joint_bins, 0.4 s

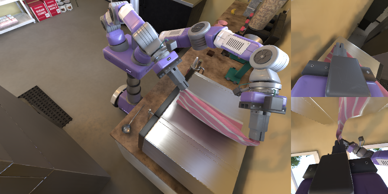R joints -67 68 -11 37 35 35 141, 319 525 457, 11 90 -43, -99 12 -1, 2. L joints -82 -38 -99 43 -35 54 -28, 349 782 464, 74 40 -54, 48 -88 0, 2. Torso joints 361. Camera 648 576 825, -46 -29 -84, -61 79 6

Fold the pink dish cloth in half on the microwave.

139 125 143 160 139 78 106 13 129 132 115 164 118 82 161 8 128
